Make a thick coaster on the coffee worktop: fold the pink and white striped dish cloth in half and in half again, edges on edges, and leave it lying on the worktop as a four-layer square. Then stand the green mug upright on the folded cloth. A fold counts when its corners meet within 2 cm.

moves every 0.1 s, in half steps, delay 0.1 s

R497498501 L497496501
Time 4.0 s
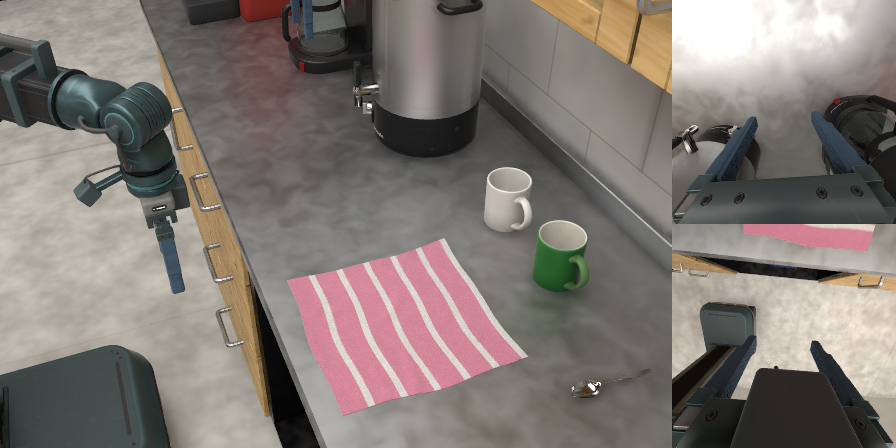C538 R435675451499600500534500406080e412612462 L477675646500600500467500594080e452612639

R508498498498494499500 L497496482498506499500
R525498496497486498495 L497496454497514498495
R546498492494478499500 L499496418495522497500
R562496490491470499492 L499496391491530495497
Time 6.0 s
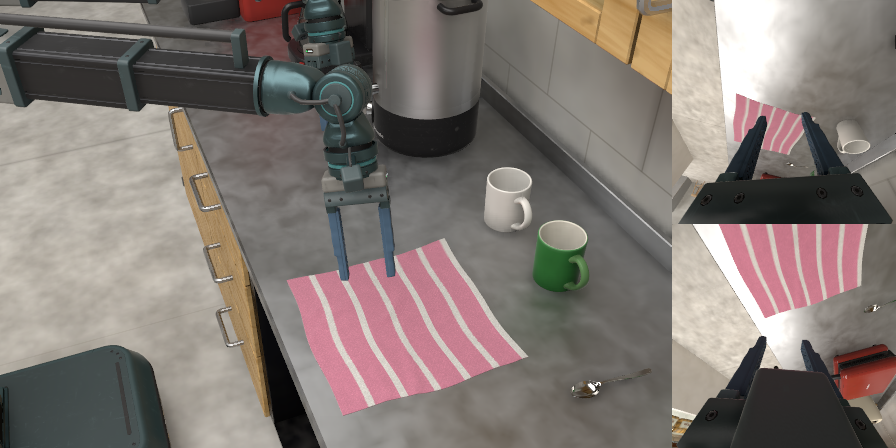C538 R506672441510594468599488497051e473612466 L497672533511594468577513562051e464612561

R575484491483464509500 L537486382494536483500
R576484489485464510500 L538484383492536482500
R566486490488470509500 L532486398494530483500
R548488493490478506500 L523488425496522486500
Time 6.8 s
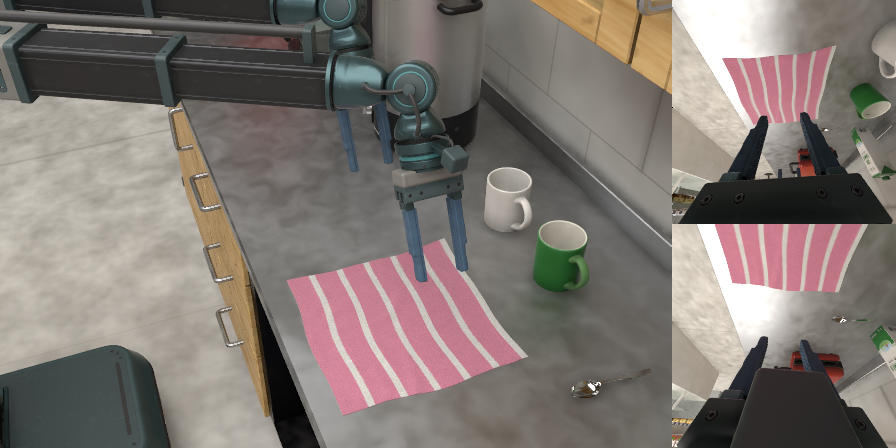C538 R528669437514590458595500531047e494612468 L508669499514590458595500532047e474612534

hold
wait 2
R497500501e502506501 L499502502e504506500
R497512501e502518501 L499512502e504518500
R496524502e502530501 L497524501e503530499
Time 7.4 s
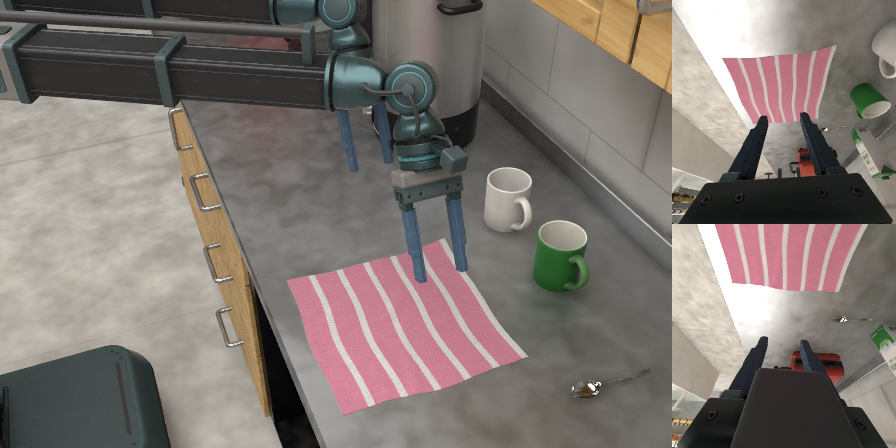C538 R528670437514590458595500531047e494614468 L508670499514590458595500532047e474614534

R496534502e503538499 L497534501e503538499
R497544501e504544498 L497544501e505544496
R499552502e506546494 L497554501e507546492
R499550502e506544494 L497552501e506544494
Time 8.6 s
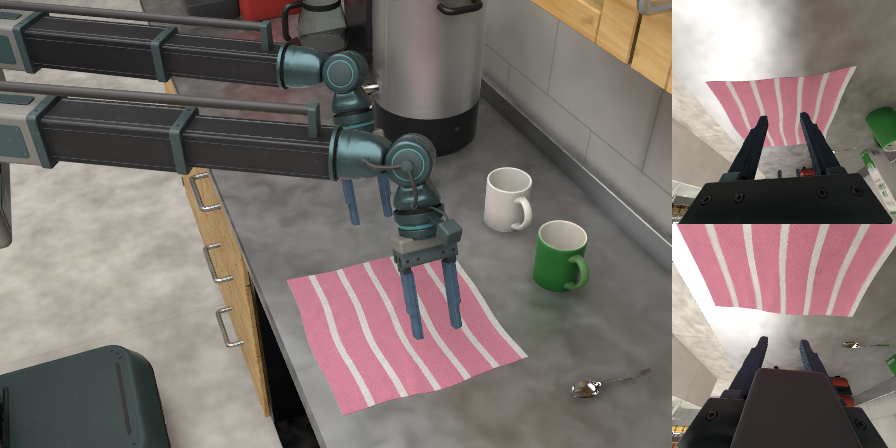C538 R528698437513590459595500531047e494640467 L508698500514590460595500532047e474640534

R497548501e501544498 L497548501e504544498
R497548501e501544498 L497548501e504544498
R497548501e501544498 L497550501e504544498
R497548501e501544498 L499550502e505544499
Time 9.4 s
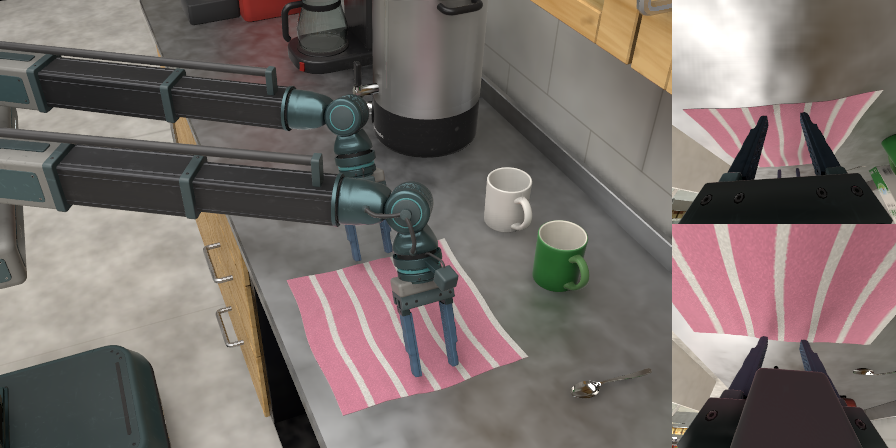C538 R528717437514590458595500531047e494660468 L508717499514590458595500532047e474660534

R497494501 Le503502499
hold
hold
hold
R497496501 L497496498
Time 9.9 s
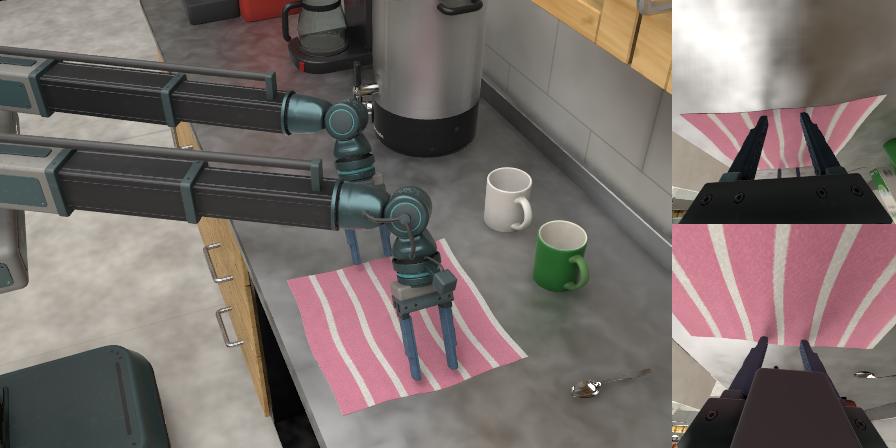C538 R528718437514590458595500531047e494662468 L508718500514590458595500532047e474662535

R499498502502498501500 L499498495502500501500
R500498500503498502500 L501500491503500502500
R498500499503500502500 L501500491504500500500
R497500501504500500500 L498500492504500500500
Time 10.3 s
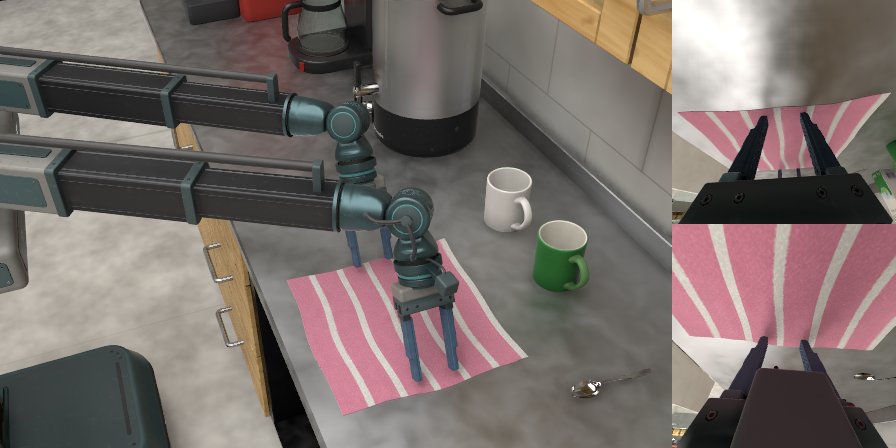C538 R528719437513591460595500532047e495662467 L508719498513591460595500532047e475662532

R499498502504498500500 L498500492504498500500
R499498502504498500500 L500500493503498502500
R500500500503500502500 L501500491503500502500
R497500501505500503500 L499500495506500501500
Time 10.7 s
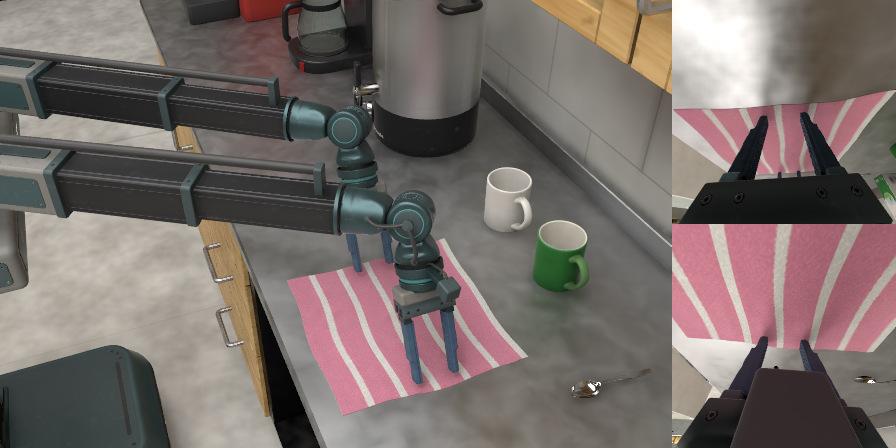C538 R528720437513592463595500532047e495662466 L508720496513592463594500533047e475662529

R497500501506500501500 L498500496506500501500
R497500501506500501500 L497500501506500501500
R497500501506500501497 L498502503508500502497
R499494502500500500500 L499496502500500500500
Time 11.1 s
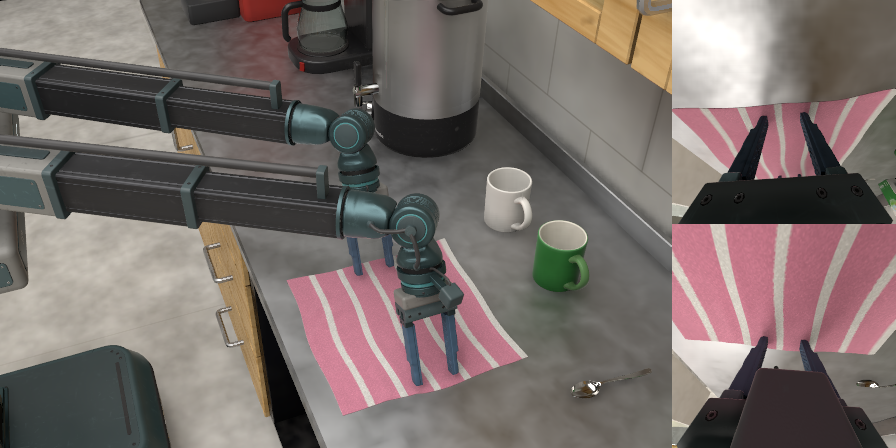C538 R528721437511594466595500533047e496662463 L508721495512594467595500533047e476662526

hold
L499496502497500498496
L497496501498500499508
hold
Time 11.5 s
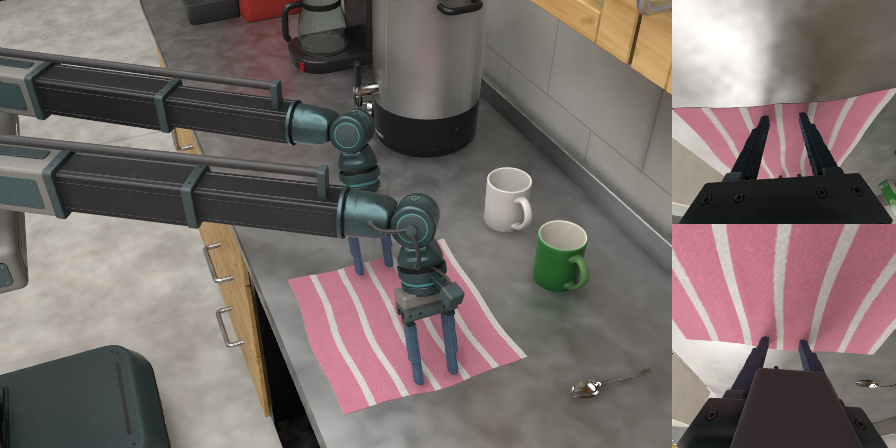C538 R528721437511593466595500533044e496662464 L508721495512593466595500533043e477662526

hold
R497496501500500500503 L497496501500500500503
L497498501503500499500
hold
L499500502503500502500
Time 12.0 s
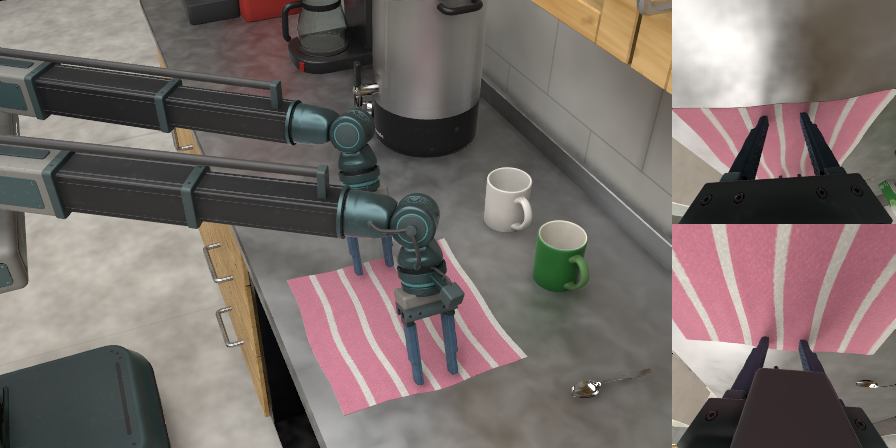C538 R528721437511593466595500533044e496662463 L508721495512594467595500533046e477662526

R499496502500500500497 L499496502500500500500
hold
hold
hold
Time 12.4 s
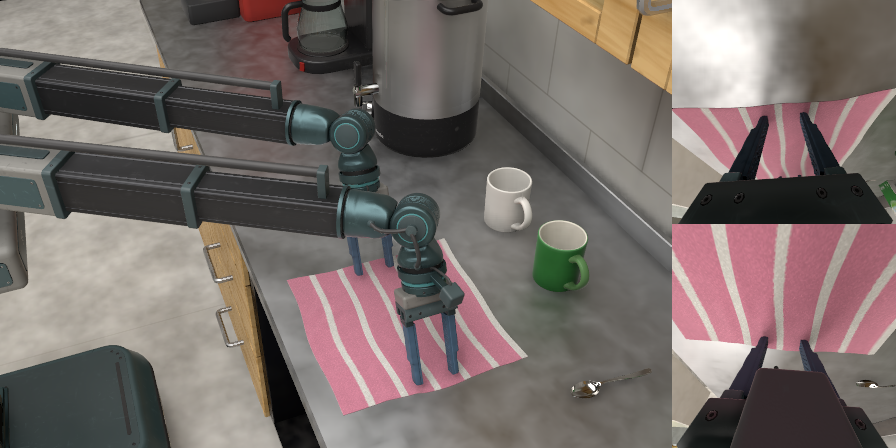C538 R528721437511593466595500533044e496662463 L508721495512594467595500533046e477662526

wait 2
L498498503
R496496502502500501490 L498498503502500501490
L497498505
R498496503500500500490 L497498505501500498490
R498496503500500500490 L497498505
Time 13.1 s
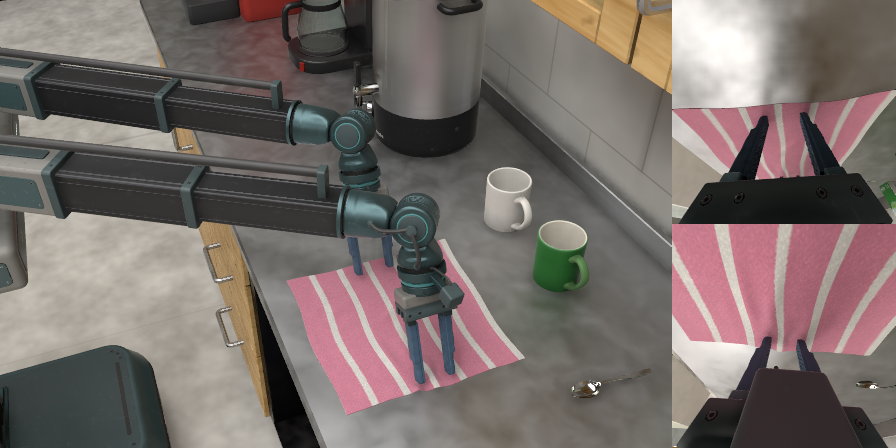C538 R528721438511594467595501533034e496662463 L508721496511594467595500533046e477662526

R498496503500500500490 L497498505
R498496503500500500490 L499498506500500500490
R498496503500500500490 L499498506500500500490
R497496505500500500491 L499498506501500498490
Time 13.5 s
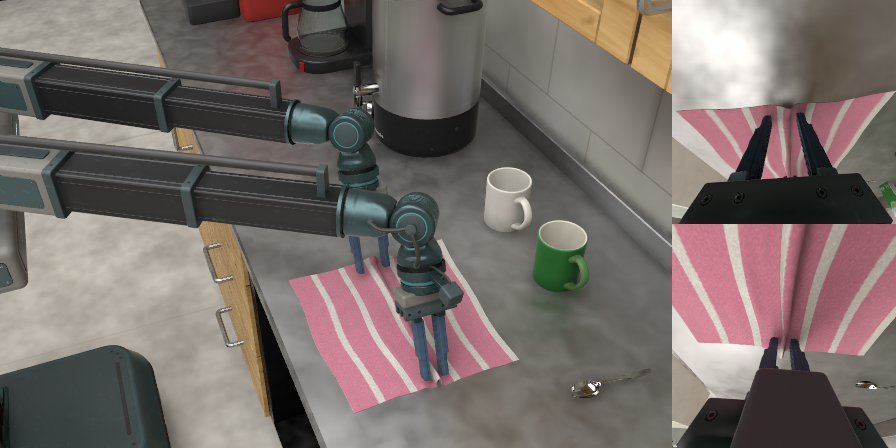C538 R528721438511594467595501533014e496662464 L508721496511594467595500533035e477662526

R497496505500500500493 L499498506501500498490
L498498503500500500490
R499496502500500500495 L499498502500500500490
L499498502500500500492
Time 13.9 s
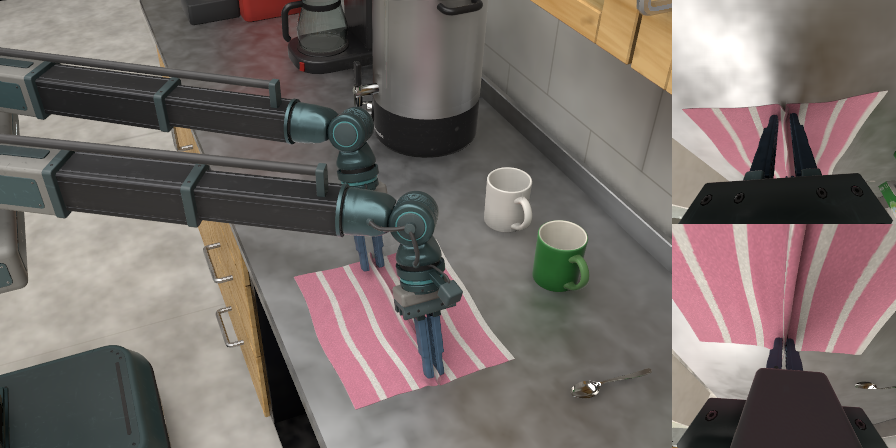C538 R528721439511594467595501533002e496662464 L508721497511594467595500533015e476662527

L499498502500500500492
hold
L499498502500500500495
R500496500501500498500 L499498502501500498500
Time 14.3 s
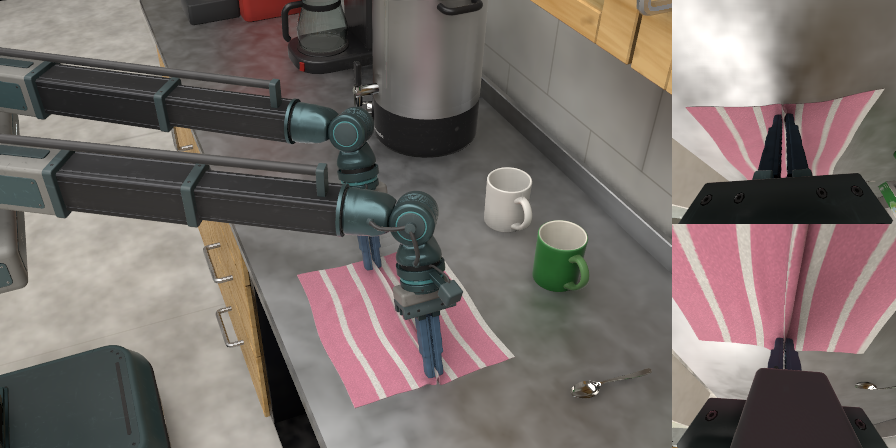C538 R528721439511594467595501533002e496662464 L508721497511594467595500533002e476662527

R500496500503500490500 L499496502503500490500
R497494501507500481500 L499496502507500481500
R497490501511500469500 L499492502511500469500
R500484500513500461500 L500484500515500462500
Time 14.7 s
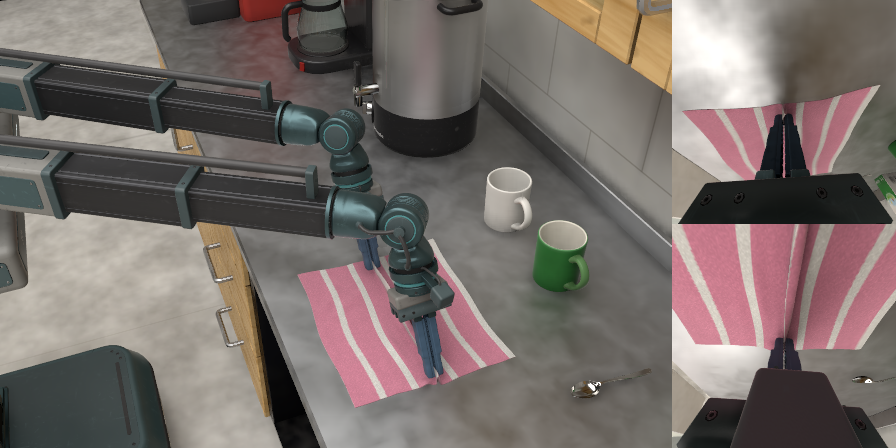C538 R528720439523593471594487532002e489662462 L508720497523593471594487532002e469662525

R502474501513500459500 L502476501515500458500
R501466503513500459500 L503466502515500458500
R502460504515500458500 L504460505513500459500
R505454503515500458500 L505454503513500459500
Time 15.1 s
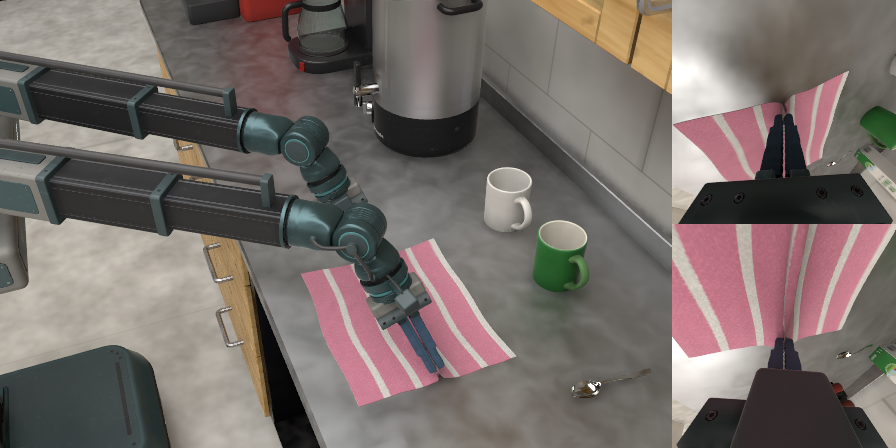C538 R529715439549585480585457529002e473662458 L509715497550585481585457529002e454662520

R507448504513500459500 L507448504515500458500
R510442506513500459500 L510442503515502458500
R514436508514500457500 L515436506513502459500
R516432509513500459500 L517432507513500459500
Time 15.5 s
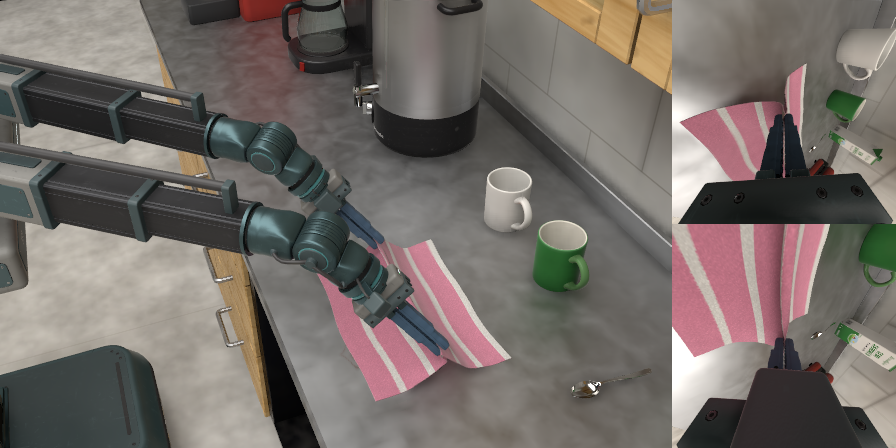C538 R531705440573568488568431523002e462662456 L512704498573567488568430523002e443662518

R520428514513498459500 L519428511514498460500
R522424522514496460500 L519424518514496460500
R522424541513496461500 L514424536513496461500
R519428562511494465500 L504428553513494466500
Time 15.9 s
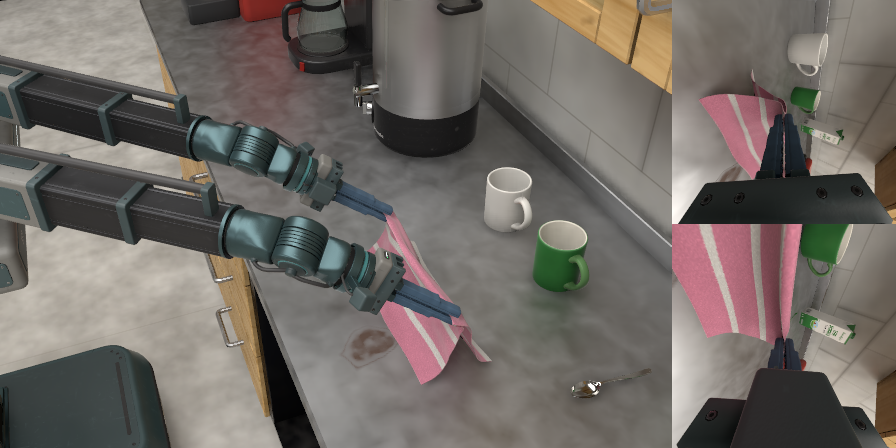C538 R536692444588548495548414517002e457662455 L516692500588548494548414516002e438662517

R509450587509492477500 L485450573509492477500
R499474601503488490500 L468474586503488490500
R492488609499486497500 L460490595499486497500
R487496609500484500500 L460496595500484500500
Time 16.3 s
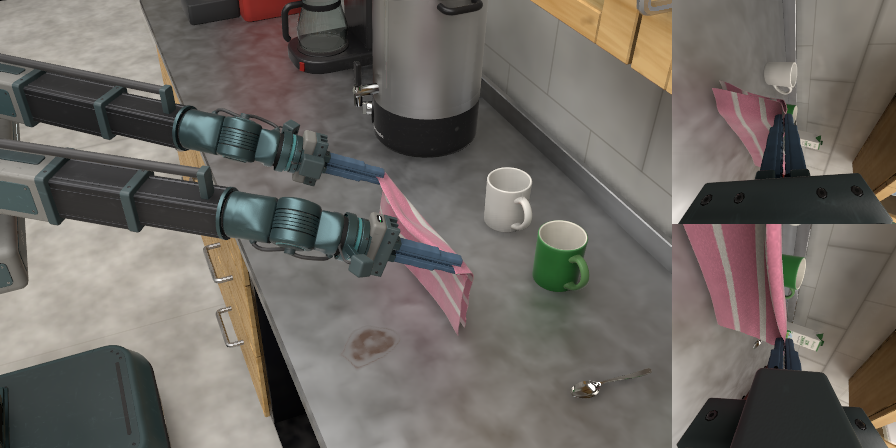C538 R538685462593536503535408516002e455662465 L512684516594535503534407515002e431662525

R486498610501482503500 L459498597499482502500
R486498610499482502500 L459500597499482502500
R486498607499484502500 L460498595499484502500
R487498609500484500500 L461498593500484500500
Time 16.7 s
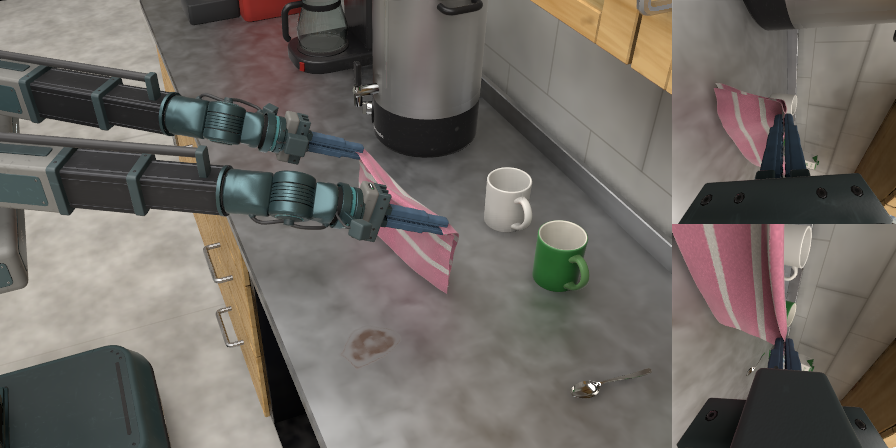C538 R535685485592537513534408520002e453662479 L504685537592536514533408519002e423662537

R487496609500484500500 L461496593500484500500
R487496609500484500500 L462496589500484500500
R486494610500484500500 L462494589500484500500
R488494607500486500500 L464494585501486498500
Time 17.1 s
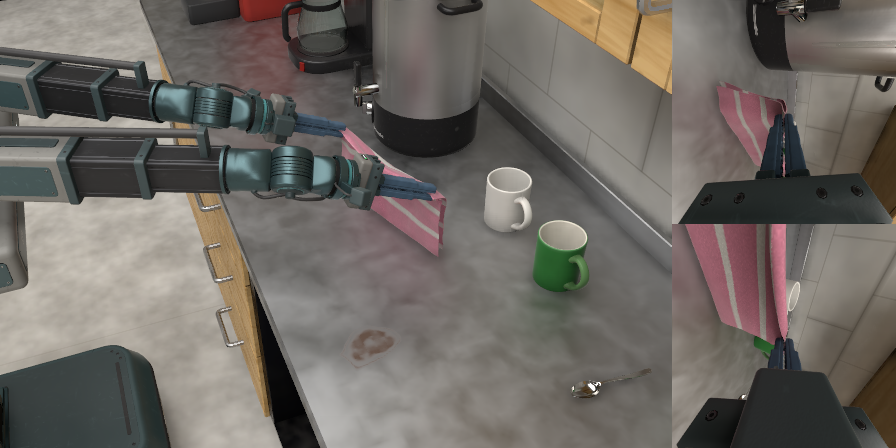C538 R533685508590537524532408524002e451662493 L497685556590536524531408523002e416662549

R490494584500488500500 L470494571500488500500
R492496558500492500500 L479496548500492500500
R494496529 L489496523
R497494510500498500500 L496496507500498500500
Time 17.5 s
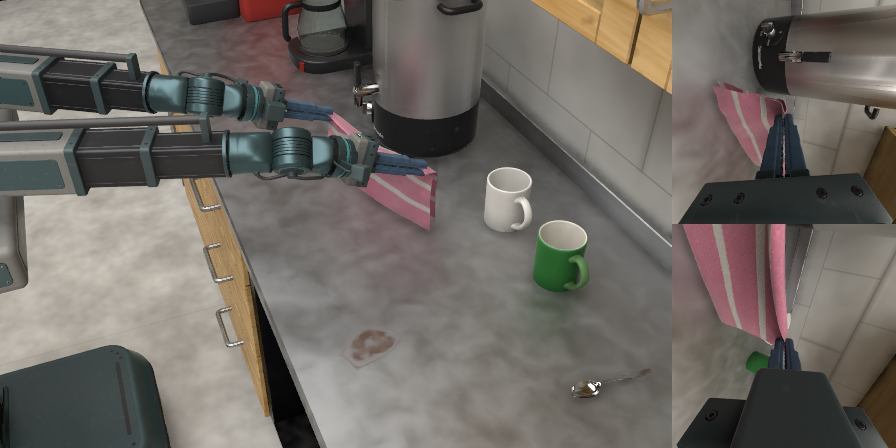C538 R531685524588537530530408526002e451662504 L491685569588536530529408525002e411662557

hold
R498496499
L497496501
hold
